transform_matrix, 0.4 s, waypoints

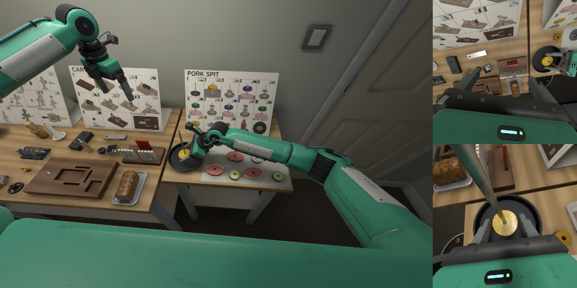R 523 178 36, -1 70 -71, 100 1 0, 64. L 600 403 282, 0 0 -100, -33 -94 0, 110. Base. Head 5 52. Camera 131 8 622, 62 5 -79, 8 -100 0
right matrix: -0.004 1.000 -0.005 0.523 0.712 0.007 0.702 0.178 0.702 -0.001 -0.712 0.036; gripper: 0.064
left matrix: 0.944 -0.331 -0.004 0.600 -0.331 -0.944 -0.001 0.403 -0.004 0.002 -1.000 0.282; gripper: 0.110
base: 0.000 0.000 0.000
head: 0.079 0.901

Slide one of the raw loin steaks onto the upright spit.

right matrix: -0.010 1.000 -0.011 0.524 0.707 0.015 0.707 0.172 0.707 -0.001 -0.707 0.040; gripper: 0.069
left matrix: 0.945 -0.326 -0.004 0.600 -0.326 -0.945 0.000 0.403 -0.004 0.001 -1.000 0.282
head: 0.073 0.894
